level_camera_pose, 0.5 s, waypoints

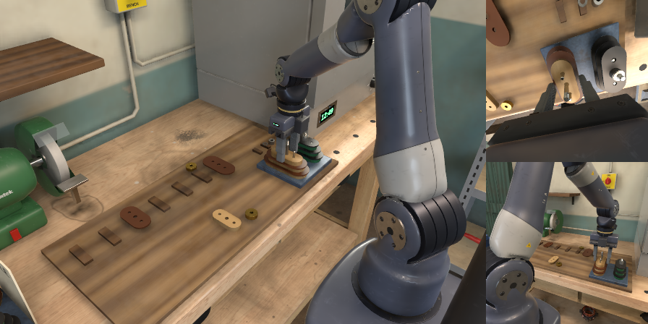R 114 578 861, 0 100 0, 65 0 76, 47. Base. Camera 1536, 0 58 82, 100 0 0
R529644465500600500565500576047 B500500500

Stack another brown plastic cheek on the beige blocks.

R521635466500600500565500576059
